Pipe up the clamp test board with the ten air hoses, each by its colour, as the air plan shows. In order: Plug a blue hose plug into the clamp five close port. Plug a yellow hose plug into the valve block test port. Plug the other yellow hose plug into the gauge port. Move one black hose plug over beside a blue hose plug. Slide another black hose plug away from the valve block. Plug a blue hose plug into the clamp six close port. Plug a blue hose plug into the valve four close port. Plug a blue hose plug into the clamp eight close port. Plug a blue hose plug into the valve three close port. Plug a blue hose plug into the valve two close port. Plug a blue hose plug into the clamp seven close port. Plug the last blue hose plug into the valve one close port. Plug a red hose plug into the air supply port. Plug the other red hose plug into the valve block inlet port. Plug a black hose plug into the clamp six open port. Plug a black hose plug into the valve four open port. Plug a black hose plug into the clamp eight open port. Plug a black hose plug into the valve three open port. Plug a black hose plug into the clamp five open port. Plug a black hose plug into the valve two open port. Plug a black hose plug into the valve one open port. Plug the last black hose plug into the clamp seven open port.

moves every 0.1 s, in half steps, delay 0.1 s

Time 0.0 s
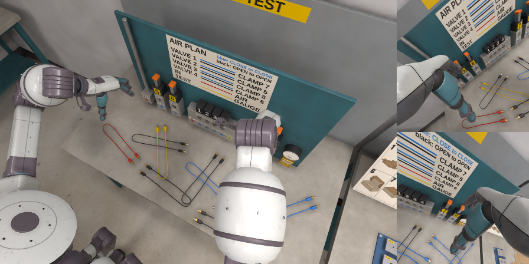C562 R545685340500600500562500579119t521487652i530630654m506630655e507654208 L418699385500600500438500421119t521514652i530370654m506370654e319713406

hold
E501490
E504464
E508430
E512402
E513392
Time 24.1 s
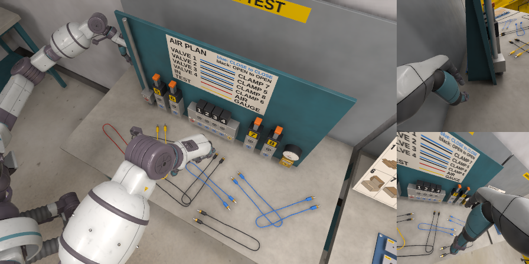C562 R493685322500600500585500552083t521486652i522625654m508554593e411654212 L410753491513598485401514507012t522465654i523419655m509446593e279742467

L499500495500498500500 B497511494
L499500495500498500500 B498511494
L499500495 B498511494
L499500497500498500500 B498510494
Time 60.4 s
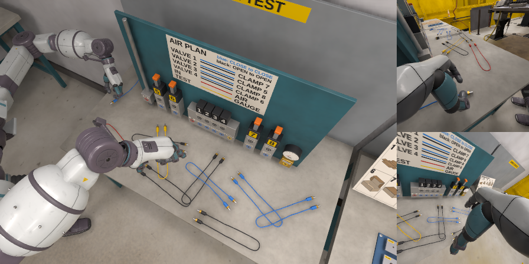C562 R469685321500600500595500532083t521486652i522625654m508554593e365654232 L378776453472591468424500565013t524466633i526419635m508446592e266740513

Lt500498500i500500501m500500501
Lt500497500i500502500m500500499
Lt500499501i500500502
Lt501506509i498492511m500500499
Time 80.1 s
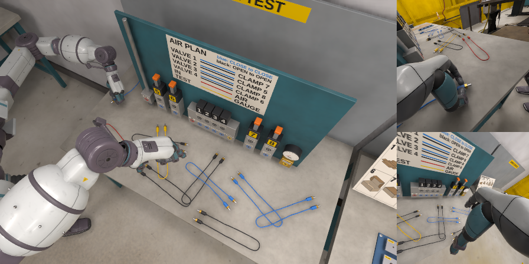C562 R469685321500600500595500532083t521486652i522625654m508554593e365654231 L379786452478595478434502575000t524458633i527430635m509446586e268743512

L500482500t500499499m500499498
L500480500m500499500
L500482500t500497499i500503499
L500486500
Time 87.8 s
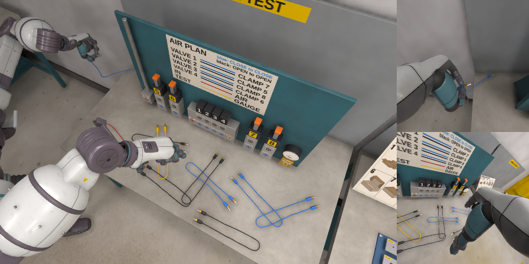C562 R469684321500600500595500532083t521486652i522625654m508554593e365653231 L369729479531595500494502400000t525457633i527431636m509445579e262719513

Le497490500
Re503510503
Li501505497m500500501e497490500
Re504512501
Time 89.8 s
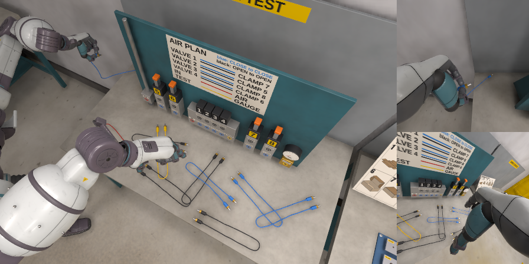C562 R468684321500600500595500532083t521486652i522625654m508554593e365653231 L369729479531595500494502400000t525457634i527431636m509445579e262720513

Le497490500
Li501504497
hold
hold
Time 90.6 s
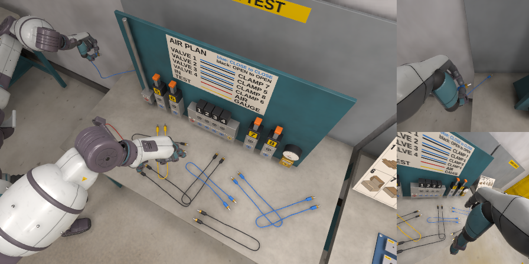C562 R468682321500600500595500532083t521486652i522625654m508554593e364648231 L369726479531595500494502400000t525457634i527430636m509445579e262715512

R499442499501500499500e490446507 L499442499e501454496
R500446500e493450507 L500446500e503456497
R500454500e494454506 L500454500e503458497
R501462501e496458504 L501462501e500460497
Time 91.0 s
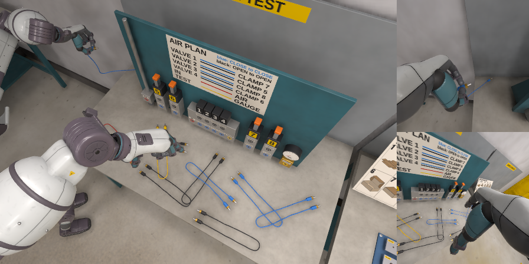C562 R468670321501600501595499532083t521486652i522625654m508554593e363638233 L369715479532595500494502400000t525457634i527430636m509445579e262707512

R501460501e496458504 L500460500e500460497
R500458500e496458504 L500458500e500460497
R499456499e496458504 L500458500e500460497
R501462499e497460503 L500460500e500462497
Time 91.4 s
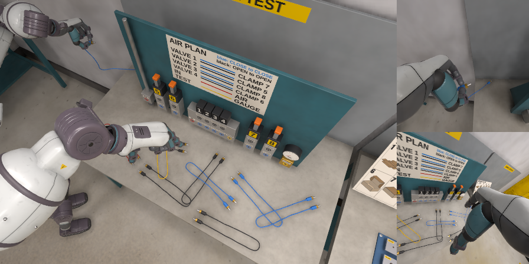C562 R468662321501600501595499532083t521486652i522625654m508554593e362629234 L369707479532595500494502400000t525457634i527430636m509445579e262698511

R501462499e499458504 L500460500e500460497
R503460500e499458504 L500458500e500458497
R501460501e499458504 L500458500e500458497
R501464501e499458504 L500464500e499458499
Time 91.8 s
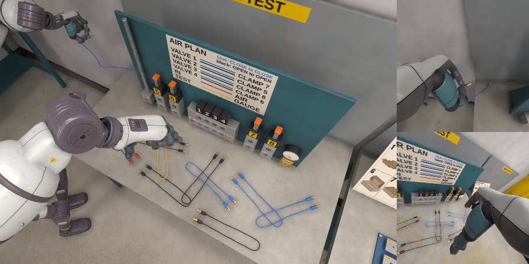C562 R468654321501600500595499532083t521486652i522625654m508554593e361621234 L369698479532595500494502400000t525457634i528430636m509445579e262690511

R501474501e499462501 L503476500e497464497
R501490501499500501500 L501490501499500501500
R503502500
hold
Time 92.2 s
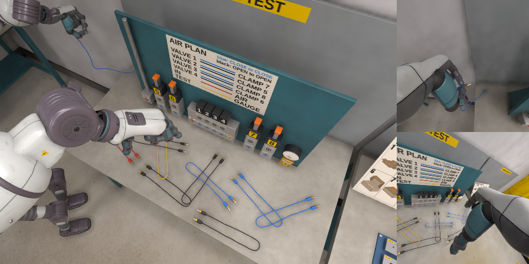C562 R468650321500600500595500532083t521486652i522625654m508554593e362616235 L369694479531595500494502400000t525457634i528430636m509445579e261686510

hold
hold
hold
hold
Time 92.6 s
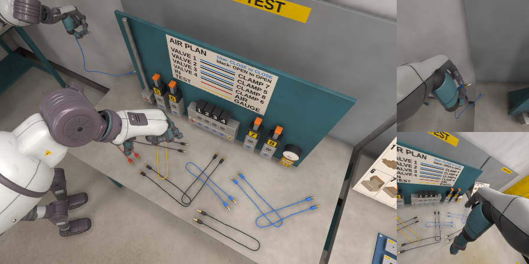C562 R469650321500600500595500532083t521486652i522625654m508554593e362616235 L369694479531595500494502400000t525457634i528430636m509445579e262686510

hold
L513500490497500500500
L524500479493498501500e531486497
R500500500e500500497 L537500466489498503500
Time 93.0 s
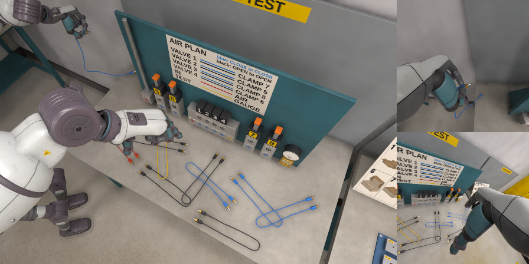C562 R469650321500600500595500532083t521486652i522625654m508554593e361616235 L371694478531595499494500400000t525457634i527430636m509445579e265685510

L542498460486498503500e552478493
Re501508501 L546502456486498503500e555474490
L552494456484498501500t501495498i501505498e549458487
Re501508501 L549500456483498503500i501506497e548456486
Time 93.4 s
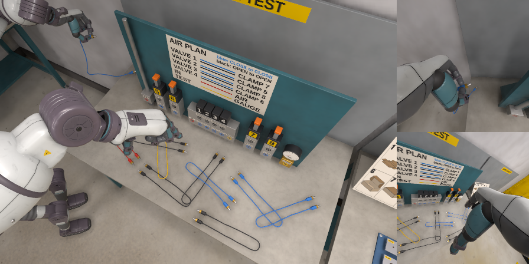C562 R469650321500600500595500532083t521486652i522625654m508554593e362617235 L379695469529595490496491400000t525457634i528430636m509445579e276680508

L548492457484498501500t501494497m500500499e541448484
L542494457487498501500t501493497i501507496e534450486
L534500463487498501500t501492496i501508495e528462486
L527498473490498501500e520470489
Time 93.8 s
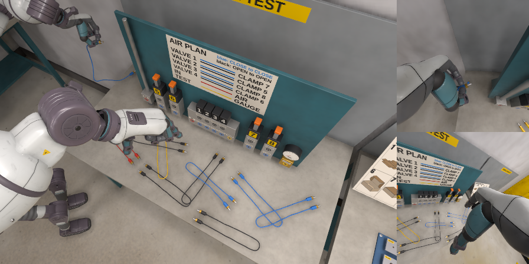C562 R469650321500600500595500532083t521486652i522625654m508554593e362616235 L388694460528594481498481402000t525457634i527431636m509445579e283670505

L518500482493500501500
Lt501493497i501507496
L501500499499500499500t501495498i501505498
Lt501496498i501504498
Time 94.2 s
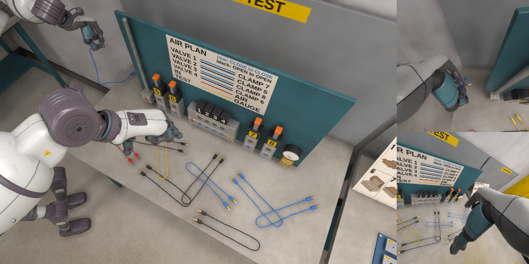C562 R469650321500600500595500532083t521486652i522625654m508554593e362616235 L392694457527594477498477403000t525457634i527431636m509445579e285668504

Lm500500501
hold
hold
B500496502
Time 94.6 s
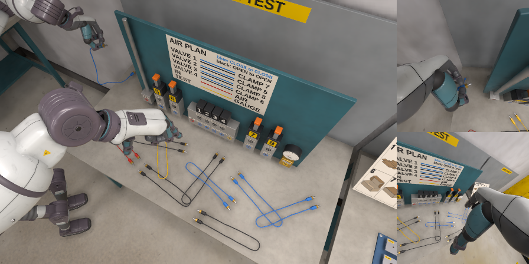C562 R469650321500600500595500532083t521486652i522625654m508554593e362616235 L392694457528593477498476403000t525457633i527430636m509445579e285668504

B500491505
B501486508
B501482510
B501477512
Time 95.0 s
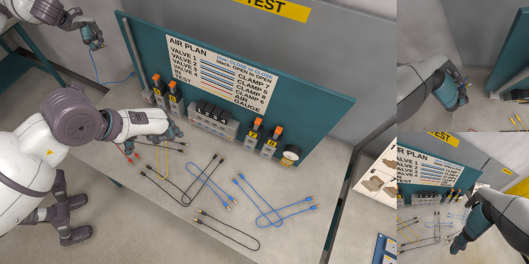C562 R470649321500600500594500534083t521486652i522625654m508554593e365616233 L391694455528593477500476403000t525457633i527430636m509445579e284668500

B502473515
B502469517
B502467519
B502464520
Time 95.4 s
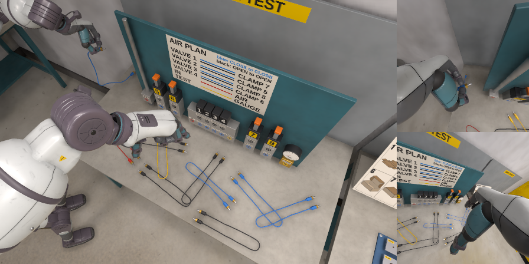C562 R476650320500600500592500538083t521486652i522625654m508554593e375616227 L390694450529593479505476403000t525457633i527430636m509445579e281668490

B503462521
L502500499 B503461522
B503460523
B502460522
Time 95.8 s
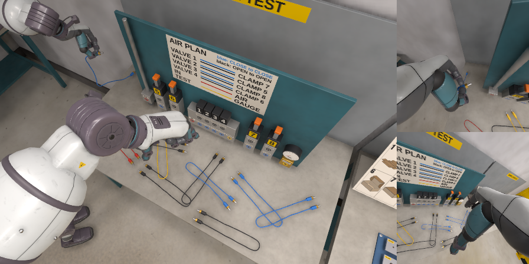C562 R483650319500600500590500544083t521486652i522625654m508554593e387616220 L389694444530593481511477403000t525457633i527430636m509445579e277668477

B502460522
B502462521
B503464521
B502466519
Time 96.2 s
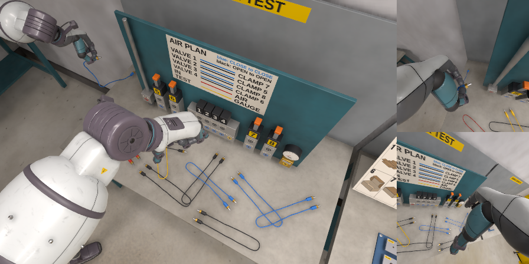C562 R489650318500600500587500549083t521486652i522625654m508554593e400616214 L388694437531593483517477404000t525457633i527430636m509445579e275668464

B502469517
B502472515
B502476513
B501481511
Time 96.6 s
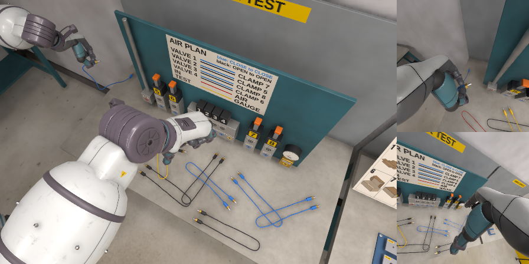C562 R494650318500600500585500553083t521486652i522625654m508554593e410616210 L388694432532593484521477405000t525457633i527430636m509445579e273668454

B500486509
B500490506
hold
B500498501
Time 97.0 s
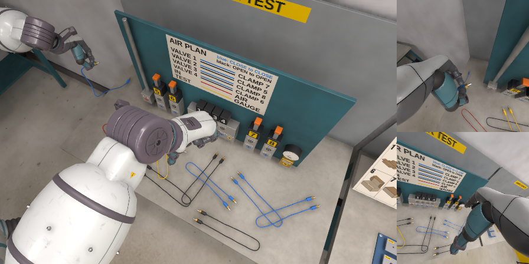C562 R496650318500600500584500555083t521486652i522625654m508554593e414616208 L388694431532593485523477405000t525457633i527430636m509445579e273668450

B500497501
B500494503
B500491505
B500488507
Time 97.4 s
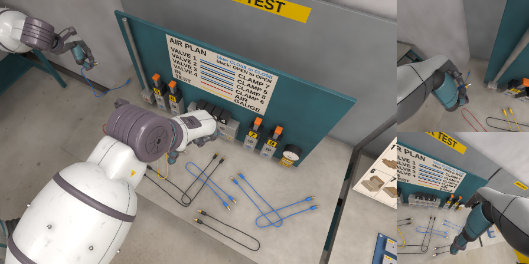C562 R496650319500600500583500555083t521486652i522625654m508554593e415616208 L387694430533593485523476406000t525457633i527430636m509445579e272668448

B499484509
B499482510
B499479511
B499477512
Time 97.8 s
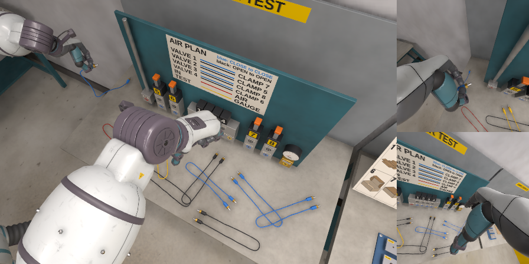C562 R499650318500600500582500558083t521486652i522625654m508554593e421616205 L387694427533593486526476406000t525457633i527430636m509445579e272668442

B499475514
B499473516
B499470517
B499468518
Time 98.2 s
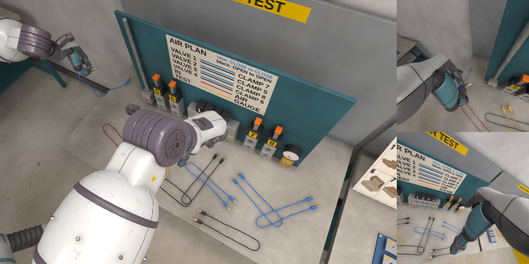C562 R503650318500600500579500561083t521486652i522625654m508554593e430616202 L386694422534593487530476408000t525457633i527430636m509445579e270668432

B499466519
B499464520
B499463521
B499462521
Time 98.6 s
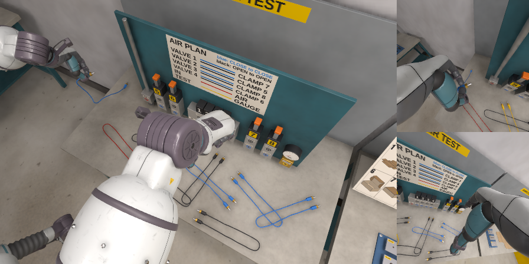C562 R508650318500600500576500566083t521486652i522625654m508554593e441616198 L386694415534593489535476409000t525457633i527430636m509445579e269668419

B499460522
B499459523
B499458523
B498458523
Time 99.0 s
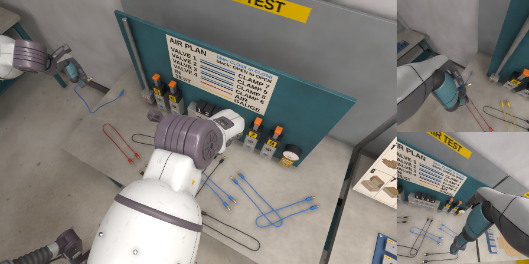C562 R514650318500600500571500570083t521486652i522625654m508554593e455616194 L386694407535593491541476412000t525457633i527430636m509445579e269668403

B498458524
B499458524
B499457524
B499457523
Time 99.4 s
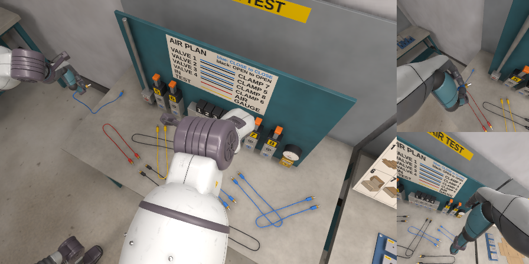C562 R519649319500600500566500575083t521486652i522625654m508554593e469616191 L386694399536593494547476415000t525457633i527430636m509445579e270668387

B499458523
B499459523
B499460523
B499461522
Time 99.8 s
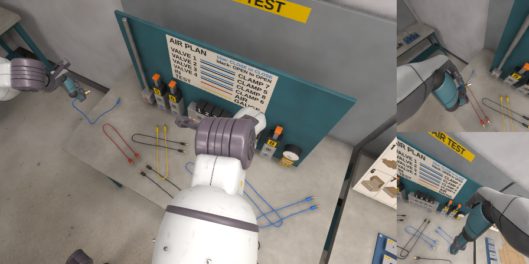C562 R526650320500600500561500579083t521486652i522625654m508554593e484616189 L387694391536593496552477418000t525457633i527430636m509445579e272668372

B499462521
B498463520
B498465520
B499467519
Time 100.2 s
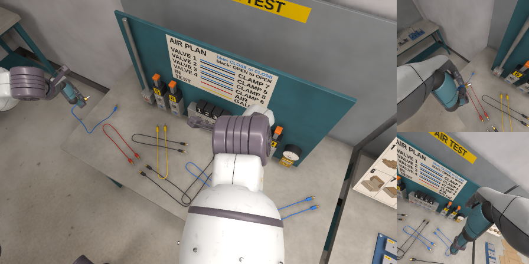C562 R531650321500600500557500582083t521486652i522625654m508554593e496616188 L388694384536593498557477421000t525457633i527430636m509445579e274668358

B499469517
B499471516
B499474515
B499476514
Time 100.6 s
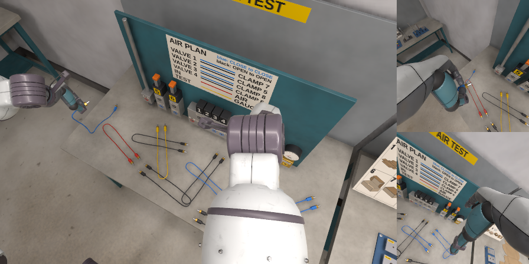C562 R535650323500600500553500585083t521486652i522625654m508554593e507616188 L389694378536593500561477424000t525457633i527430636m509445579e276668347

B499478512
B499481510
B500484509
B500486507
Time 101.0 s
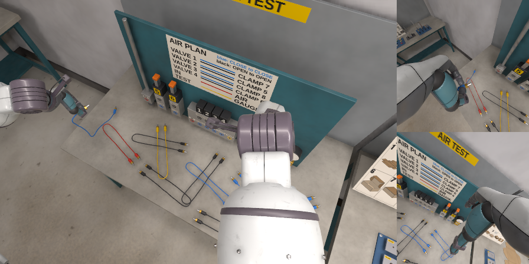C562 R537650323500600500550500587083t521486652i522625654m508554593e513616188 L390694375536593501563477426000t525457633i527430636m509445579e279668340

B500489506
B499492504
B499496503
hold
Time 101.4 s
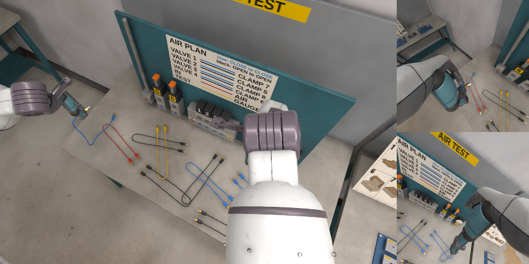C562 R539650324500600500549500587083t521486652i522625654m508554593e516616188 L391694373536593501564477427000t525457633i527430636m509445579e280668337

hold
hold
hold
hold
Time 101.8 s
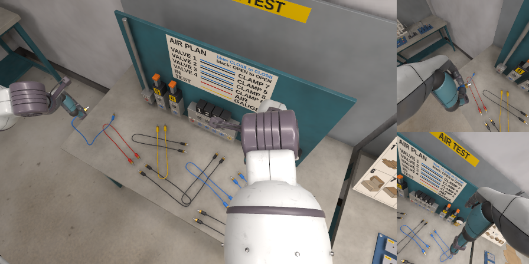C562 R538650324500600500549500587083t521486652i522625654m508554593e516616188 L390694373536593501564476427000t525457633i527430636m509445579e279668337

hold
hold
hold
hold
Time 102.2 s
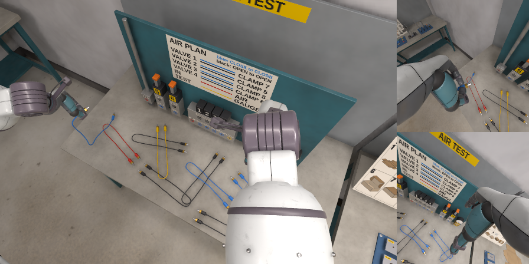C562 R538650324500600500549500587083t521486652i522625654m508554593e516616188 L390694373536593501564477427000t525457633i527430636m509445579e279668337

hold
hold
hold
E490504
E465514
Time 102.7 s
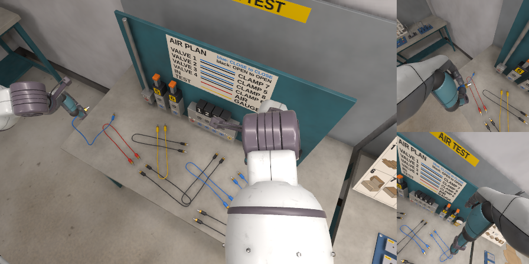C562 R538650324500600500549500587083t521486652i522625654m508554593e516616188 L390694373536593501564477427000t525457633i527430636m509445579e279668337

Lt500497498 E434527
E411536
E408537
E429529
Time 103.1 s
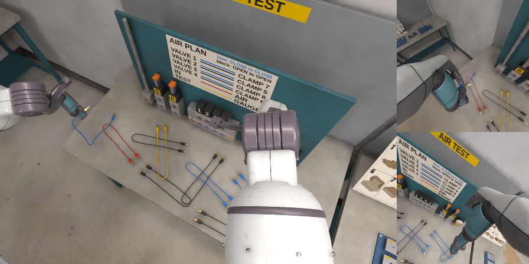C562 R538650324500600500549500587083t521486652i522625654m508554593e516616188 L390694373536593501564476427000t525457633i527431636m509445579e279668337

hold
hold
hold
hold
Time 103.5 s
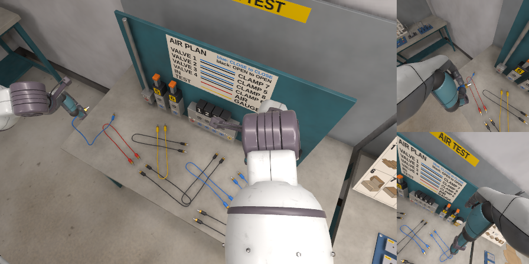C562 R538650324500600500549500587083t521486652i522625654m508554593e516616188 L390694373536593501564476427000t525457633i527431636m509445579e279668337

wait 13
R502500499
R504500495501502502500
R507500492
R509500488504502503500
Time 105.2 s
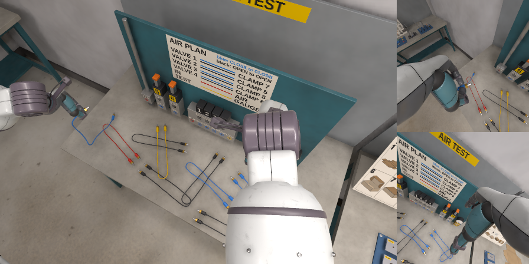C562 R539650323499600500549500587083t521486652i522625654m508554593e517617187 L390694373536593501564476427000t525457633i527431636m509445579e279668337

R513500486505502504500
R515500482505504504500
R516502480504506507500
R517502477504506507500
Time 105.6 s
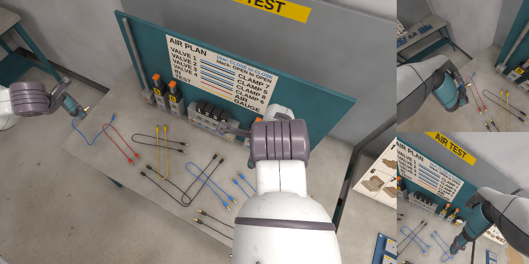C562 R541650320497600503551499586083t521486652i522625654m508554593e519619183 L390694373536593501564476427000t525457633i527431636m509445579e279668337

R520502475507506508500e509510470
R521502472508506510500
R524504469508508510500
R524508466509508511500
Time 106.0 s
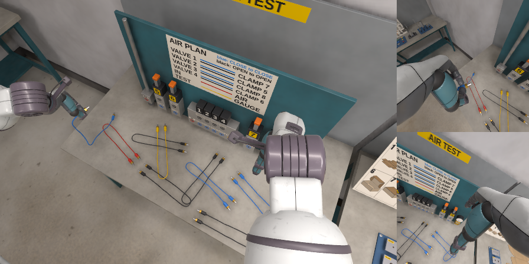C562 R545650315491599508555498583083t521486652i522625654m508554593e521622177 L390694373536593501564476427000t525457633i527431636m509445579e279668337

R526506465510508513500e511520457
R527508462510510513500
R526510460510510513500
R524512461510510515500
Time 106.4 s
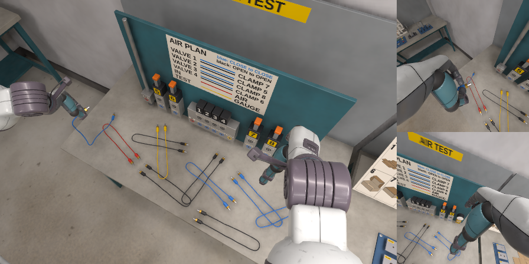C562 R550652308483597515561498579083t521486652i522625654m508554593e523627167 L390694373536593501564476427000t525457633i527431636m509445579e279668337

R526514460511510517500e516536450
R525516459512510518500
R524518457513510520500e514542447
R522522458513510520500
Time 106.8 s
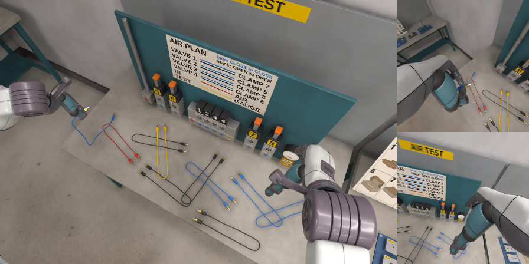C562 R554654301474593525566499575083t521486652i522625654m508554593e527635157 L390694373536593501564476427000t525457633i527431636m509445579e279668337

R520524462514508522500
R518526463515508524500e516556450
R516528463515510524500
R512528464515510524500
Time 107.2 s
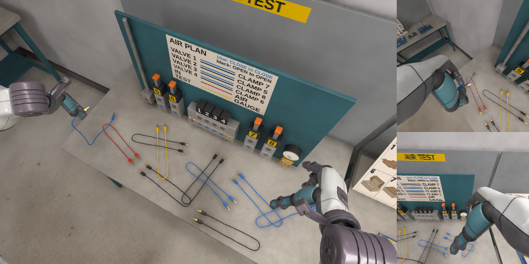C562 R558659293462585537571502570083t521486652i522625654m508554593e530646146 L390694373536593501564476427000t525457633i527431636m509445579e279668337

R508532466516508525500e511572455
R505534472516506528500
R503534476516506530500
R497536479517506530500e512582464
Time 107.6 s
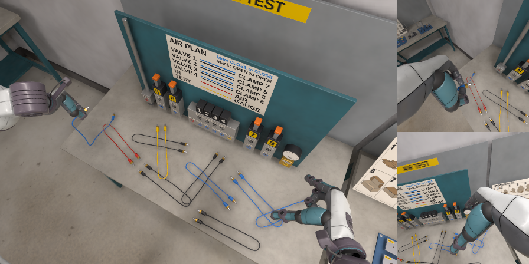C562 R559665287450572548574507567083t521486652i522625654m508554593e532662138 L390694373536593501564476427000t525457633i527431636m509445579e280669337

R492538482517504531500
R486536487518504533500
R483544491517502534500e506594478
R478544498516502537500
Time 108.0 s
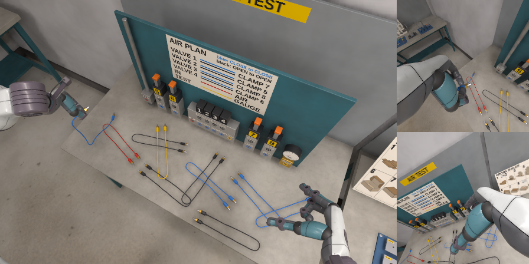C562 R556672284438552558574516565083t521486652i522625654m508554593e534681132 L390694373536593501564476427000t525457633i527431636m509445579e279668337

R471552505515500540500
R461564512512498542500e503606501
R453568519508496544500e503608510
R445570528505494545500e504612523
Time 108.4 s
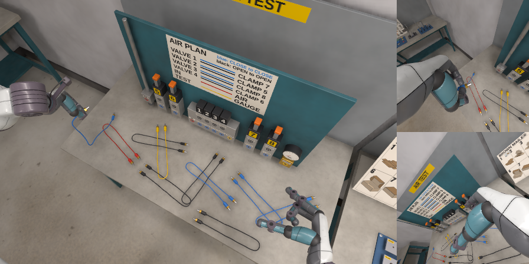C562 R550682285427530562569528567083t521486652i522625654m508554593e535701131 L390695373536593501564476427000t525457633i527431636m509445579e280669337

R442570537500492541500e501600531
R448574538495492532500e501588538
R450576542491492525500e504580544
R452572545487492518500e504568548
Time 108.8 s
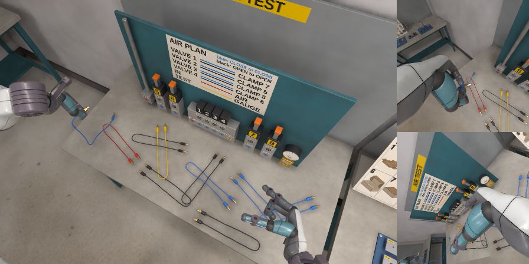C562 R538696292419508558555546570083t521486652i522625654m508554593e535719139 L390694373536593501564477427000t525457633i527431636m509445579e279668337

R454568549485492515500
R450564550483492511500e504548557
R445568553482492508500
R440562556481490506500
